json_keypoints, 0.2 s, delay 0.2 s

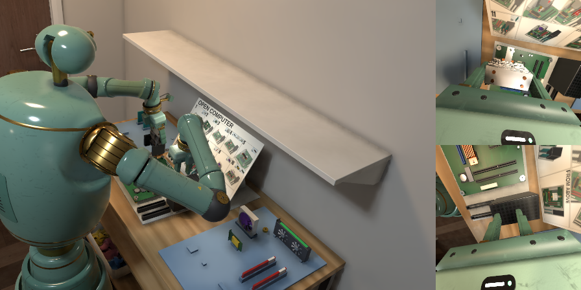R 392 -195 155, 3 13 -99, 96 -27 0, 33. L 472 24 174, 21 -5 -98, -28 -96 -1, 80. Base. Camera -404 -942 964, 68 51 -53, 66 -75 11
{"right": {"points": [387.9, -211.0, 274.1, 366.6, -188.0, 155.3, 417.2, -202.4, 155.1]}, "left": {"points": [446.8, 30.2, 291.2, 458.0, -24.2, 173.7, 485.9, 71.7, 174.4]}, "base": [0.0, 0.0, 0.000]}

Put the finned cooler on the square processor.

{"right": {"points": [387.9, -211.1, 274.1, 366.6, -188.1, 155.3, 417.2, -202.5, 155.1]}, "left": {"points": [422.3, -13.7, 270.3, 434.7, -63.5, 153.0, 459.8, 22.3, 153.3]}}
